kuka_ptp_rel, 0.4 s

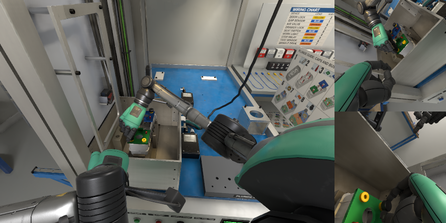R joints 51 30 -32 61 88 -101 -116, 523 -193 980, 20 26 -94, -62 78 8, 12, tips 16 28 124, 15 64 126, 7 45 63, -10 42 56, -22 41 51. L joints 81 15 -91 130 34 -103 69, 320 -62 1072, 26 25 -93, -83 55 -9, 0, tips 33 -78 95, 29 -110 121, 5 -40 64, -10 -37 59, -22 -38 54. Torso joints 365. Base. Head -36 36. Camera 84 -51 1437, 65 -47 -60, -58 -81 2

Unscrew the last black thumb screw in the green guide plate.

R: PTP_REL {A1 -20.46, A2 9.01, A3 8.57, A4 30.68, A5 -13.65, A6 29.86, A7 45.98}
R: GRIP(16.2)
R: SET_thumb({thumb_x 0.1, thumb_y -2.8, thumb_z 0.1})
R: SET_index({index_x 0.3, index_y 4.0, index_z 0.2})
R: SET_middle({middle_x 0.0, middle_y -0.1, middle_z 1.0})
R: SET_little({little_x -0.4, little_y 0.0, little_z 1.0})
L: PTP_REL {A1 -0.02, A2 0.29, A3 0.02, A4 -0.03, A5 0.01, A6 0.30, A7 -0.15}
